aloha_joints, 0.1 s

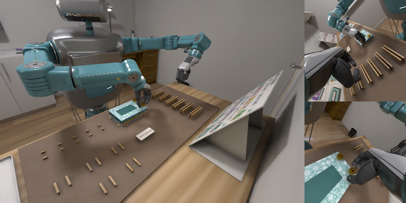R joints 102 17 -89 86 111 -61 -41, 493 45 865, 0 0 -100, -25 97 0, 34, tips 15 22 124, 24 71 125, 6 71 126. L joints 112 50 -88 76 125 -81 -64, 572 257 942, 0 0 -100, -1 100 0, 2, tips 18 -35 106, 18 -59 108, 6 -44 74. Torso joints 174. Base. Camera 932 -350 1230, -59 62 -52, 71 70 4
[1.946, 0.878, -1.530, 1.321, 2.185, -1.421, -1.117, 0.02, 0.018, -0.035, 0.106, 0.018, -0.059, 0.108, 0.006, -0.044, 0.074, 1.788, 0.298, -1.546, 1.507, 1.937, -1.067, -0.715, 0.35, 0.015, 0.022, 0.124, 0.024, 0.071, 0.125, 0.006, 0.071, 0.126, 0.174, 0.000, 0.000, 0.000]

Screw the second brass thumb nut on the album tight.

[1.945, 0.879, -1.530, 1.321, 2.185, -1.421, -1.118, 0.02, 0.018, -0.035, 0.106, 0.018, -0.060, 0.108, 0.006, -0.044, 0.074, 1.757, 0.138, -1.488, 1.215, 2.084, -1.389, -1.244, 0.35, 0.015, 0.023, 0.124, 0.024, 0.070, 0.125, 0.006, 0.071, 0.126, 0.174, 0.000, 0.000, 0.000]
